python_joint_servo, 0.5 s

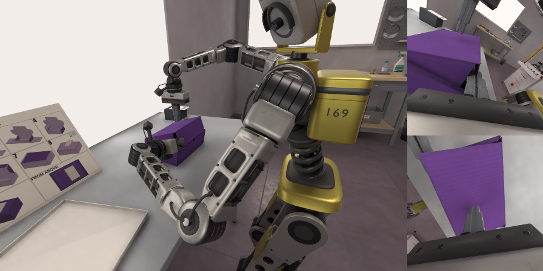R joints 108 15 -113 79 111 -77 -34, 498 -56 156, 0 0 -100, 100 2 0, 0. L joints 22 30 -25 95 110 -71 -56, 420 51 106, -4 -98 -20, -96 -1 28, 2. Torso joints 444. Base. Camera 10 643 438, 42 -82 -40, -90 -44 -3
right.servo_j([1.887, 0.269, -1.964, 1.370, 1.942, -1.348, -0.591])
right.gripper.move(0.000)
left.servo_j([0.387, 0.527, -0.442, 1.661, 1.915, -1.239, -0.981])
left.gripper.move(0.002)
torso.move(0.444)
base.move(0.000, 0.000, 0.000)

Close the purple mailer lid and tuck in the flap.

right.servo_j([1.752, 0.119, -1.946, 0.956, 1.926, -1.394, -0.819])
left.servo_j([0.385, 0.527, -0.442, 1.664, 1.912, -1.237, -0.986])
left.gripper.move(0.000)
